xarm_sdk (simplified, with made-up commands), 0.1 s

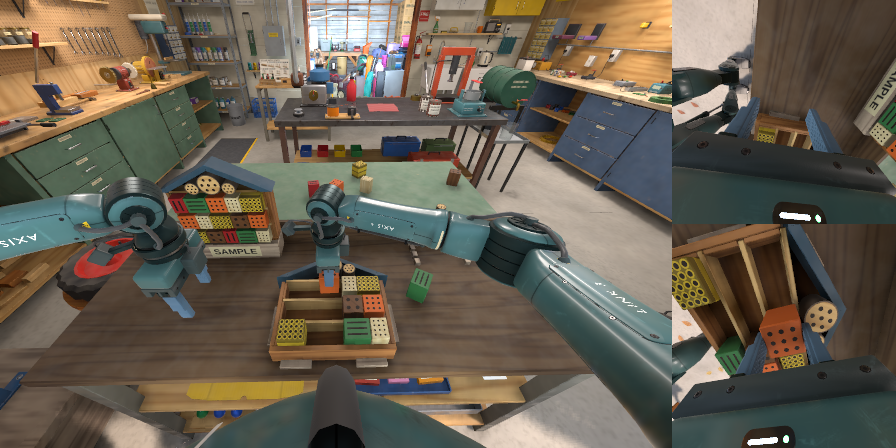R 482 17 125, 5 0 -100, 100 2 5, 48. L 377 271 191, 0 0 -100, 100 1 0, 65. Base. Head 0 40. Camera 115 0 585, 77 0 -64, 0 -100 0
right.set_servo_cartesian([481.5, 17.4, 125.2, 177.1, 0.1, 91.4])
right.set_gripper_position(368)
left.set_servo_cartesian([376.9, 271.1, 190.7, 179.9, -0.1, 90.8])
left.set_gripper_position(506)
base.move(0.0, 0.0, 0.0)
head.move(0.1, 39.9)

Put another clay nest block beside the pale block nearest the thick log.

right.set_servo_cartesian([481.0, 17.6, 124.2, 177.0, 0.1, 91.4])
right.set_gripper_position(294)
left.set_servo_cartesian([376.8, 271.2, 190.8, 179.9, -0.1, 90.8])
base.move(-0.1, -0.1, 0.0)
